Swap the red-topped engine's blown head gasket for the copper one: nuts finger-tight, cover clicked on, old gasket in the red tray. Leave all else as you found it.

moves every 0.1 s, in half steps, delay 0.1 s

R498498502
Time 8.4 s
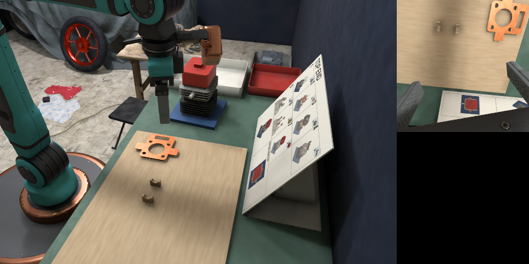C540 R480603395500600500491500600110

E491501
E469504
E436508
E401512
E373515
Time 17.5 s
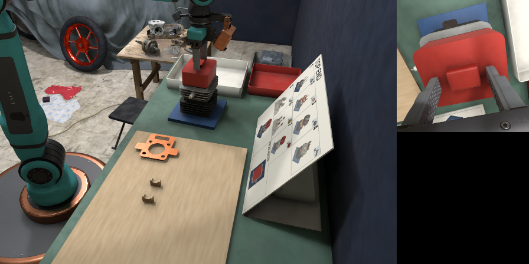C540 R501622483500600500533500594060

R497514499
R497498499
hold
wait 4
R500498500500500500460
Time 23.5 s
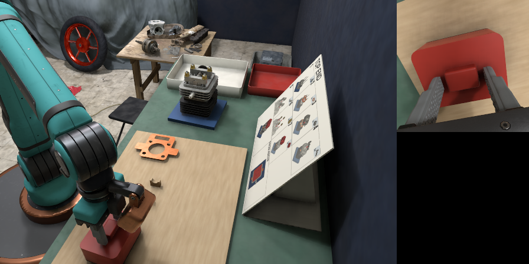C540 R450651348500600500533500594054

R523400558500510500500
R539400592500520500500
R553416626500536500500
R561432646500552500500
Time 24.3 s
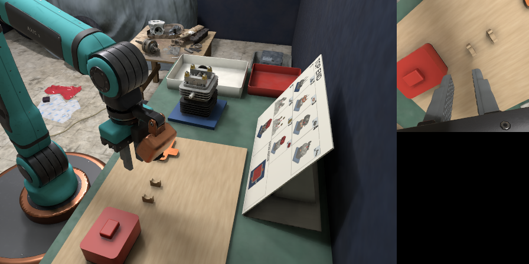C540 R464628379500600499565501576026

R569472663501592499500
R570472665501596498500
R570472664501598498500
R571472665501598498500
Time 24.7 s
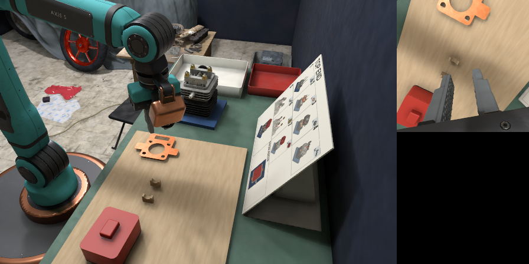C540 R475624404500600499593501536026

R570472663502598499500
R570474664502596498500
R570474664502592498500
R571476664502588500500
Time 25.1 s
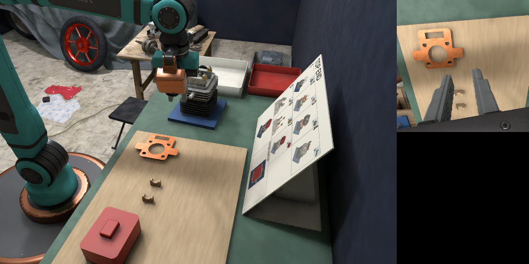C540 R486620430500600499599500483026

R570482660502580499500
R568490653504572498500
R558506633503558498500
R545520609502546499500
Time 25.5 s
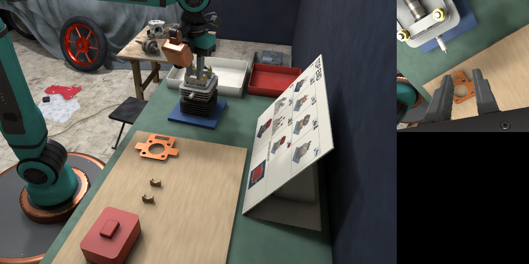C540 R499616458500600499578499437026

R529534573503530500500
R517540543503520500500
R508532518
hold
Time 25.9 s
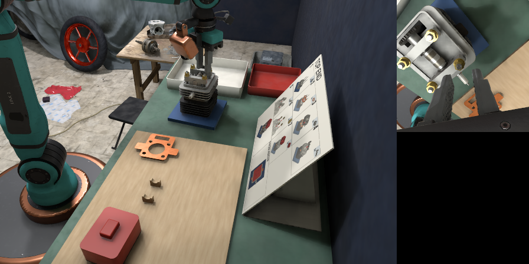C540 R504621470500600499566499425026

hold
hold
hold
R497508500500498500500
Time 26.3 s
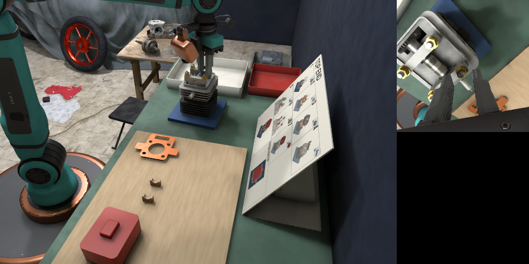C540 R504623471500600500565500424026

R497518503500496500500
R497522503
R497520503
R497512500
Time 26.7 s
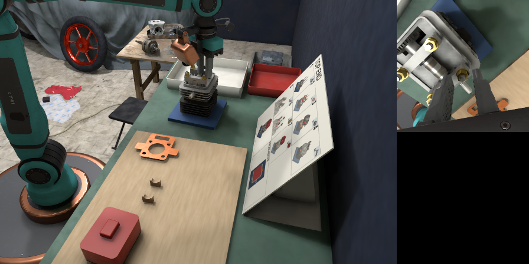C540 R504626471500600500566500425026

R497504500500500500481
hold
hold
hold
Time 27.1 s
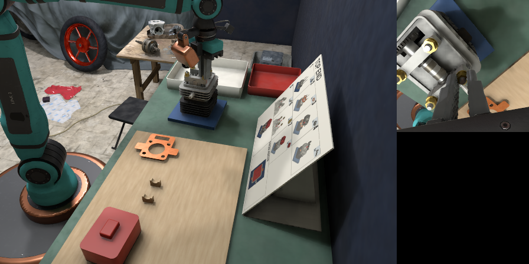C540 R504627471500600500566500425013

R497498500500492500500
R497498500500454500500
R497498500500410500500
R497498500500374500500
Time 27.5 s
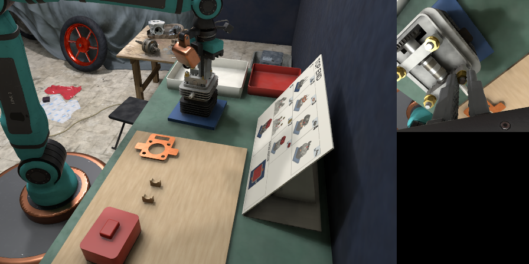C540 R504627471500600500574500433013

R498498501500360500500
R498498501500354500500
R498498501500354500500
R498498500500354500500
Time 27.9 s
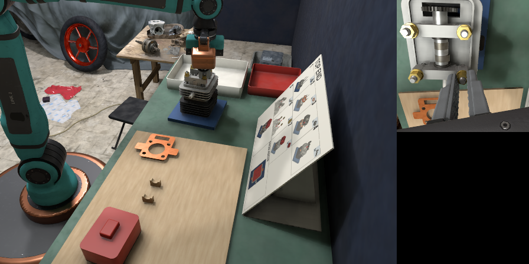C540 R504627471500600500599500513013

R496498501500354500500
R496498501500352500500
R496498500500352500500
R497498500500352500500
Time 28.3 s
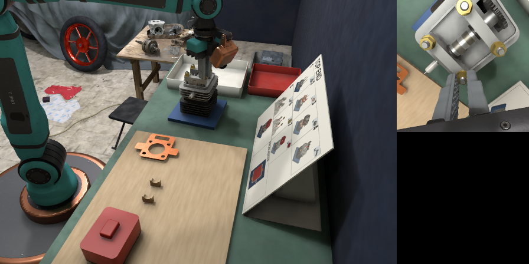C540 R505627471500600499567500574013

R496498501501354502500
R496498500501354502500
R496498499500354502500
R496498500500352500500
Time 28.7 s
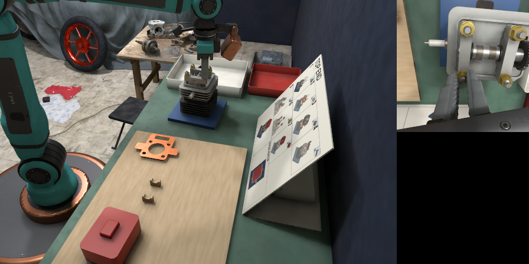C540 R505627471500600500492500600012

R496498499500352500500
R496498499499352502500
R496498499499354502500
R496498499499354501500
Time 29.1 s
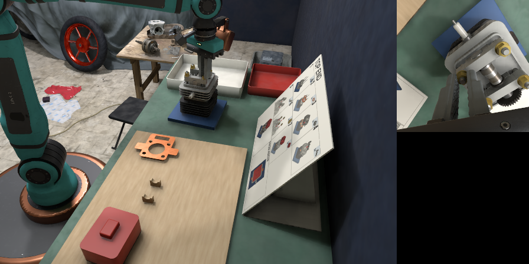C540 R505627471501600500422501563012

R496498498499354503500
R497498497499354503500
R496498499498352502500
R496498498500352502500
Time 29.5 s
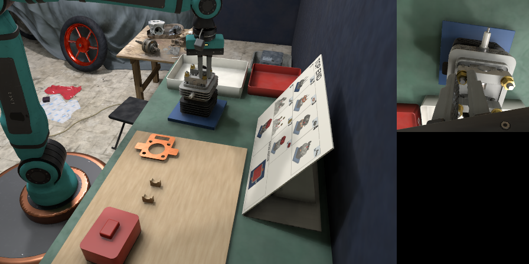C540 R504627471501600500403501477012

R497498497500352502500
R496498498499354502500
R497498498499364502500
R499498499499378501500
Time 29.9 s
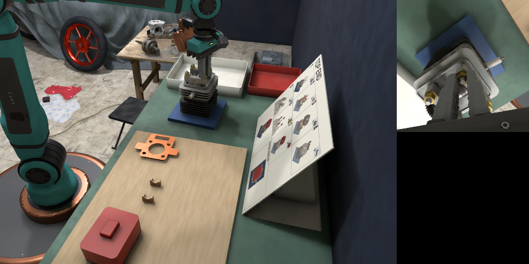C540 R504627471500600500449500414012

R499498498498412501500
hold
R498498499500480500500
hold
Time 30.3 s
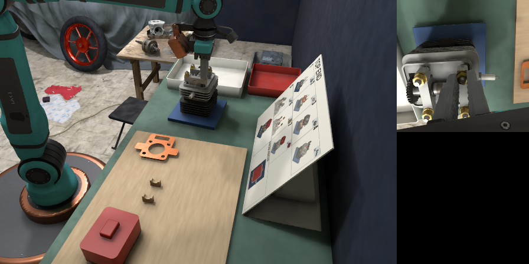C540 R504627471500600500485500401012

hold
hold
R498498498500500498514
R498498498500500498509
hold
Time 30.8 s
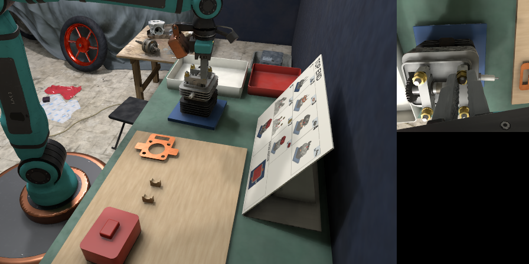C540 R504627471500600500486500401026

R498498500500500500500
R498498500500516500500
R498498500500558500500
R498498500500602500500
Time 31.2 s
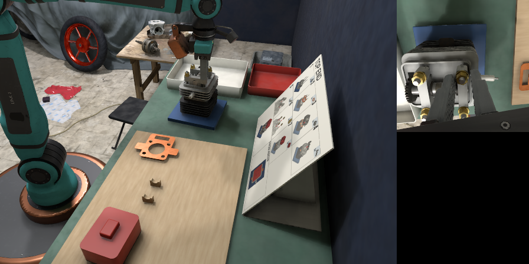C540 R504627471500600500484500401021

R498498500500630500500
R500498500500642500500
R499498498500644500500
R499498499501646499500
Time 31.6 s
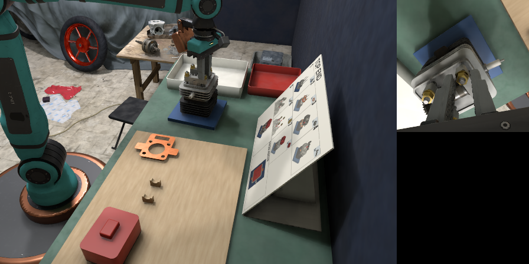C540 R504627471500600500430500428021

R498498499501646498500
R497496501501646498500
R498498500500646500500
R498498500500646500500
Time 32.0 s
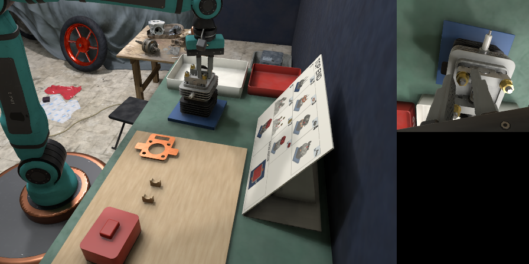C540 R504627471500600500401500511021

R498498498500646500500
R497496499499646498500
R497496500500646497500
R497498500500646497500
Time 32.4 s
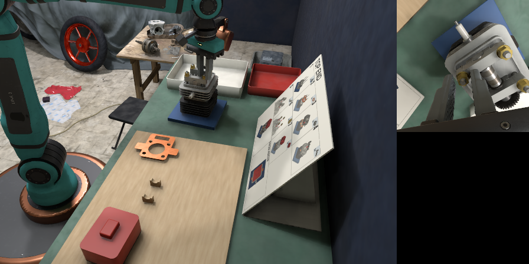C540 R504627471500600500440500580021

R497498501501646498500
R497498501500646500500
R498498500500646500500
R500498500500646500500
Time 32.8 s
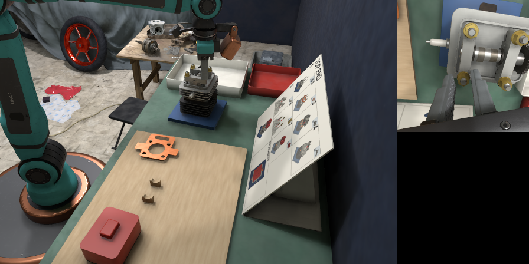C540 R504627471500600500507500600021

R500498500500646500500
R498498501500648500500
R497498500500648500500
R497498500500646500500
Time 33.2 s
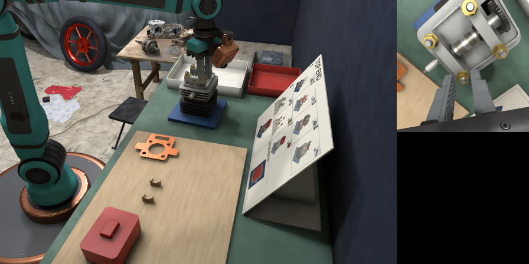C540 R504627471500600500584500555021

R498498499500646500500
R498498499500644500500
R498498500500634500500
R498498500500616500500
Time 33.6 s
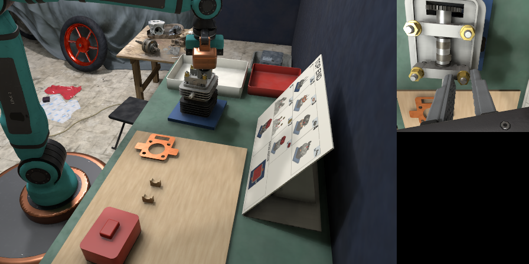C540 R504627471500600500599500487021

R498498501500578500500
R500498500500542500485
hold
hold
